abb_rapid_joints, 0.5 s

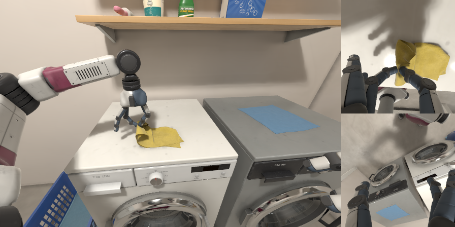R joints 161 39 88 114 121 92 147, 520 -120 1050, 16 6 -99, -35 94 0, 126, tips 0 -76 145, 23 103 129, 0 74 147, -23 103 129. L joints 159 77 66 108 -77 -101 167, 548 435 924, 0 -1 -100, 72 -69 1, 0, tips 0 11 143, 23 -89 140, 0 -7 144, -23 -78 145. Torso joints 57. Camera 292 57 1208, 68 55 -48, 63 -78 0
T_ROB_R: MoveAbsJ [160.8,39.0,87.6,114.4,120.9,92.3,146.5], vmax, fine, tool0;
T_ROB_R: g_MoveTo 126.1;
T_ROB_R: Set_thumb [0.0,-75.9,145.0];
T_ROB_R: Set_index [23.0,102.9,128.7];
T_ROB_R: Set_middle [0.0,73.7,146.6];
T_ROB_R: Set_ring [-23.0,102.7,129.0];
T_ROB_L: MoveAbsJ [159.3,76.6,66.0,107.8,-76.9,-100.9,167.1], vmax, fine, tool0;
T_ROB_L: g_MoveTo 0.2;
T_ROB_L: Set_thumb [0.0,11.3,143.4];
T_ROB_L: Set_index [23.0,-88.6,140.4];
T_ROB_L: Set_middle [0.0,-6.6,144.3];
T_ROB_L: Set_ring [-23.0,-77.9,144.7];
Set_torso [56.8];

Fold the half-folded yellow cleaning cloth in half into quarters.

T_ROB_R: MoveAbsJ [161.1,39.0,87.7,114.4,121.0,92.4,146.6], vmax, fine, tool0;
T_ROB_R: Set_thumb [0.0,-76.2,145.0];
T_ROB_R: Set_index [23.0,103.1,128.9];
T_ROB_R: Set_middle [0.0,73.8,146.9];
T_ROB_R: Set_ring [-23.0,102.8,128.9];
T_ROB_L: MoveAbsJ [157.1,86.6,65.2,113.2,-82.8,-100.5,163.3], vmax, fine, tool0;
T_ROB_L: g_MoveTo 0.0;
T_ROB_L: Set_thumb [0.0,6.3,141.3];
T_ROB_L: Set_index [23.0,-88.8,140.2];
T_ROB_L: Set_middle [0.0,1.1,141.1];
T_ROB_L: Set_ring [-23.0,-77.6,144.9];
